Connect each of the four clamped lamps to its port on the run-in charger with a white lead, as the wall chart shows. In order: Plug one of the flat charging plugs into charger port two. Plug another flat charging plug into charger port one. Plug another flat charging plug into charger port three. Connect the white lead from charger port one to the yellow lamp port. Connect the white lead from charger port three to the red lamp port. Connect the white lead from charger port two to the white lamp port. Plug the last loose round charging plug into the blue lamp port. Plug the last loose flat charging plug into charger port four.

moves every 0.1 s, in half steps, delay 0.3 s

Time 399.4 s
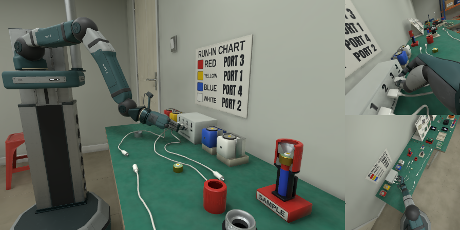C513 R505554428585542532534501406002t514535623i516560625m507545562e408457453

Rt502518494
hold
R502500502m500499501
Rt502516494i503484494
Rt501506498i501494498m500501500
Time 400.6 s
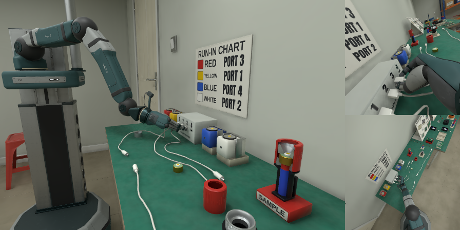C513 R505553428585543532534502406010t513531624i515564626m507546561e408457453

R490496497t500495501m500499504
R478492492500502500500t499495501
R469482490500504500500m499500502
R463472487
R457456483500504500500t499500500m500500502
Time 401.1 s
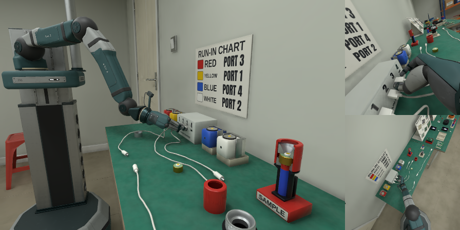C513 R504553428585543532534502406014t516526624i515567625m507544570e407455452

R451444480500506500500t499503500m500500502
R455444481500506500500m500500502
R465456485500504500500
R481476491
hold
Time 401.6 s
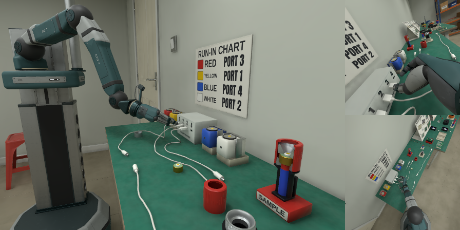C513 R493543423586543528530502405015t515525625i515567625m506543573e403442450

R500500500500500500500
hold
R502502502
R514518505498498500500
R527536512498496502500
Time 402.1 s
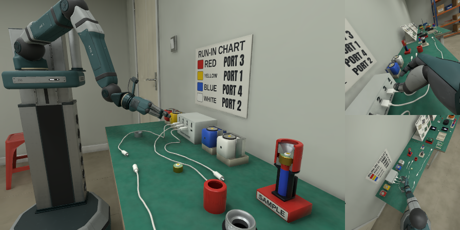C513 R490539422586543526528502404014t515527625i515567625m506543574e401438450

R539552517498494502500
R543556519498494502500
R539548517498494502500
R533532510
R527520508500498500500
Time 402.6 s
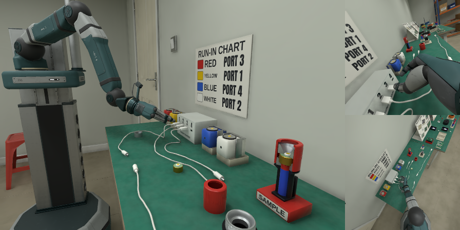C513 R496547424585544529532501405014t515527625i515567625m506543574e405449451

R522516508500498500500
R514510505
hold
Rt501498500
hold
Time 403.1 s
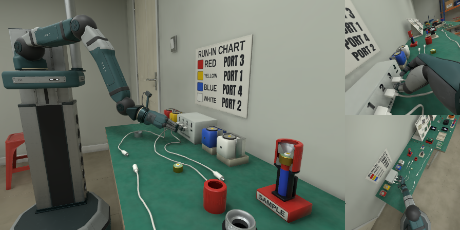C513 R503554427584545531535501406012t515528625i515567625m506543574e408456452

Rt501504500i500495500
hold
Rt500504500i500495500
Rt500504500i501495500
Rt500504500i500499500
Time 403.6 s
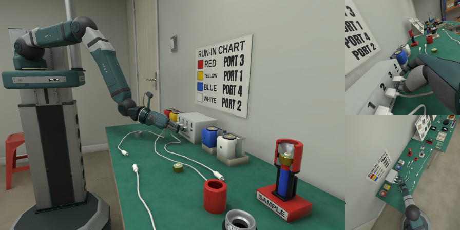C513 R504554428584545531535501406009t515530624i515565626m506543574e408457453

Rt501515495i502485495m500500499
Rt503530487i505470486m500500497
Rt506540478i509460477
Rt505539478m500500497
Rm500500497
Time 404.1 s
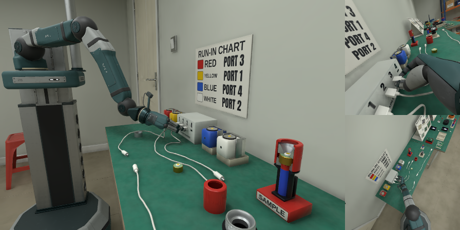C513 R504554428584545531535501406003t515535624i516561625m506544573e408457453

Rm500500497
Rt506539479m500500497
hold
R504500502500500500500i509460477m500500497
R510500505500498500500
R514500507m500500497
R515500509
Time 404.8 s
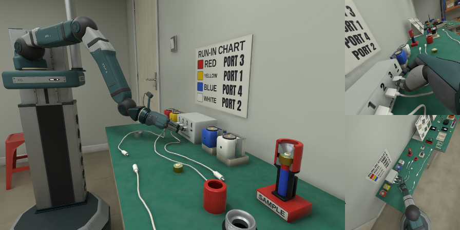C513 R504554427584545531535501406002t515535624i516560625m506544567e408457453

R518500507
R518500507m500501498
R512500505
R506500502
R502500500
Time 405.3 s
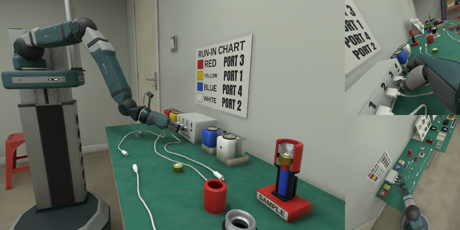C513 R504554428583545532535501406002t514536624i515560625m506544564e408457453

R500500498
R500500498500500500500
hold
R506502502
R510502505
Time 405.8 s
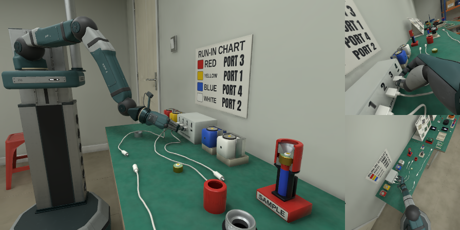C513 R504554428583545531535501406002t515536624i515561625m506545562e408457453

R506502502
R504502500
R504502502
hold
hold
Rt502521492i504478491
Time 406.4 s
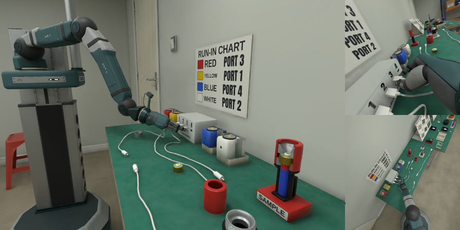C513 R504554428583545532535501406002t515536624i515560625m506545562e408457453

Rt499500500i500499500
Rt500498500i500502500
Rt500497500i499504500
Rt501493500i500507500m500500502
R500500500t501492500m500497504
Ri500502500m500500505
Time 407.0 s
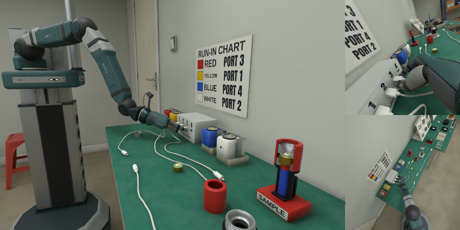C513 R504554428583545532535501406006t514533624i515563626m506545562e408457453

Rt501493501i500499500m500500506
R494496500t501493501m500500503
R486492495t501492501m500498504
R477484490500502500500t501492501m500499504
R469476486500504500500m500500502
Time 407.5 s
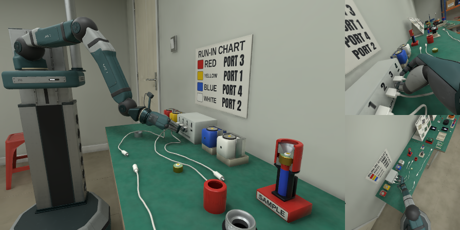C513 R504554428583545532535501406011t515530624i515568626m507544569e408457453

R461462483500504500500m500501502
R453450481500506500500t500502500
R453444481500506500500t500504500
R461450483t500504500m500501501
R473464490500504500500t499503500
